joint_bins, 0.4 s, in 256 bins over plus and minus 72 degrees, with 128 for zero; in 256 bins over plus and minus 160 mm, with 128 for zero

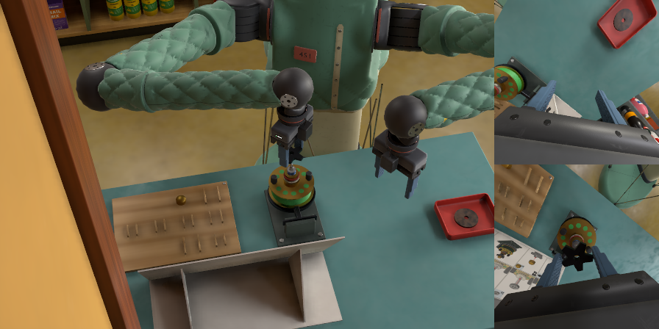R joints 103 33 -77 114 -72 104 -161, 623 -27 195, 0 -1 -100, -91 42 0, 56. L joints 127 48 -109 110 116 -91 20, 689 214 202, 0 0 -100, 61 79 0, 75. Torso joints 454. Camera 1808 105 1514, -65 -13 -75, -16 99 -4

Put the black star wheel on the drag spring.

126 128 127 129 126 126 128 107 128 128 128 128 128 128 128 175 129
